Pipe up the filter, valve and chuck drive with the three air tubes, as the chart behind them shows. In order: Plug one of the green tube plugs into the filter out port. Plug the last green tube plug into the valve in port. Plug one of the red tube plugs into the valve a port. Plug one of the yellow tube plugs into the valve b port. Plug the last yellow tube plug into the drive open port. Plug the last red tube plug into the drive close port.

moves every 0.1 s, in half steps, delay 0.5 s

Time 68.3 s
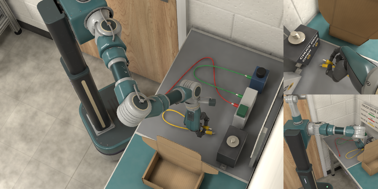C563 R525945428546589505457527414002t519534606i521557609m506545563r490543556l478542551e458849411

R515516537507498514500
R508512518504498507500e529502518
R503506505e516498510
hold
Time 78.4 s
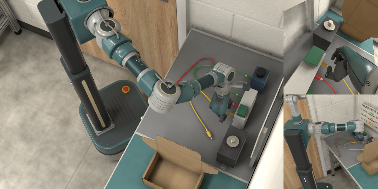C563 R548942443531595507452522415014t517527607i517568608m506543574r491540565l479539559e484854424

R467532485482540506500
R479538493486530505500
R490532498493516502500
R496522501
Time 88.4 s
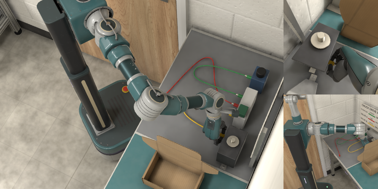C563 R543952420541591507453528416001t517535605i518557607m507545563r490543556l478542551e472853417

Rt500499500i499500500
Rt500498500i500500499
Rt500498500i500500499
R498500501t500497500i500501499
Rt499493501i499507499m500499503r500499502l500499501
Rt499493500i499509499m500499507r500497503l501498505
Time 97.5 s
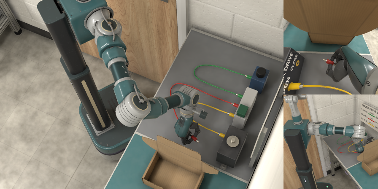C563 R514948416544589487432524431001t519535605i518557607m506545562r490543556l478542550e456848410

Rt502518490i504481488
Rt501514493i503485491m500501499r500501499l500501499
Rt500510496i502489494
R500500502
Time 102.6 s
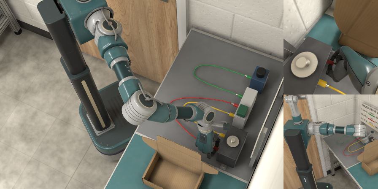C563 R535952406543590508457528414003t518534606i518560608m506545563r490543556l478542551e462849412

Rt500500501i500501501m500500506r500499505l500499503
R498494501m500500505r500499505l500500503
R495488503i500499500m500499504r500500504l500500502
R490478506e482500491
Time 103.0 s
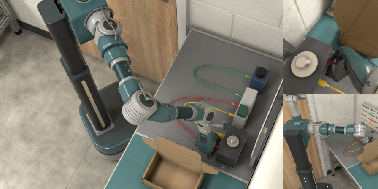C563 R535952406543590508457528414009t518529606i518563607m506545564r490542557l478541551e462849412

R486466507m500500501l501500502
R481456516r500500501
R475450527
R470448546l500499501
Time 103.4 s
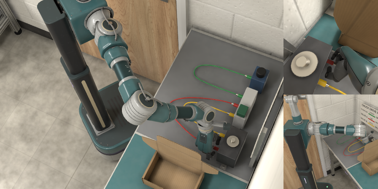C563 R535952406543590508457528414015t518526606i517568608m506544572r490540563l478540557e462849412

R463450565
R457452580e469494492
R453452587e478502496
R455452588
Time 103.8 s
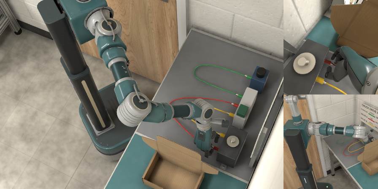C563 R533946407543590508457528414014t518526607i517568607m506543574r490540566l479540559e457848410

R456456584
R463464571
R474474551500500500500
R486486530
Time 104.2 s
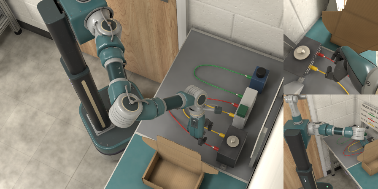C563 R526935419543590508457528414014t518526607i517568607m506544574r490540566l479539560e450846409

R493494513
R497498505
hold
hold
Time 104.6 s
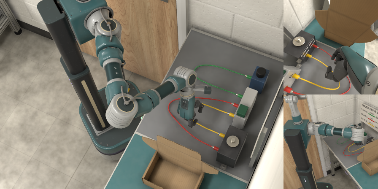C563 R517927435544590508457528414014t518526607i517568607m506544574r490540566l479539560e448846408

hold
hold
R500500502
R501500502
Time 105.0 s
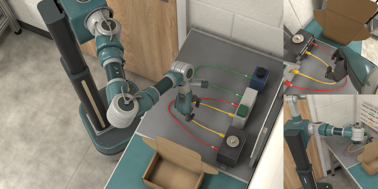C563 R515925439543590507457528414014t518526607i517568607m506544574r490540566l479539560e448846408

hold
hold
hold
hold
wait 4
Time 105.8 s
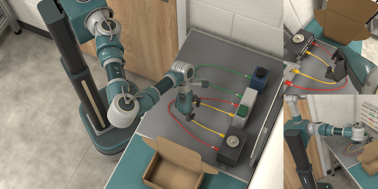C563 R516925439543590508457528414014t518526607i517568607m506544574r490540566l479539560e448846408

hold
hold
hold
hold
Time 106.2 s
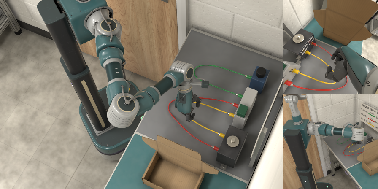C563 R516925439543590508457528414014t518526607i517568607m506544574r490540566l479539560e448846408

hold
hold
hold
hold
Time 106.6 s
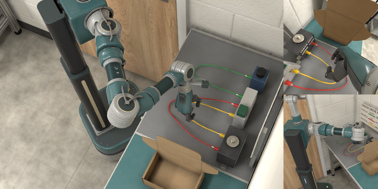C563 R516925439543590508457528414014t518526607i517568607m506544574r490540566l479539560e448846408

done
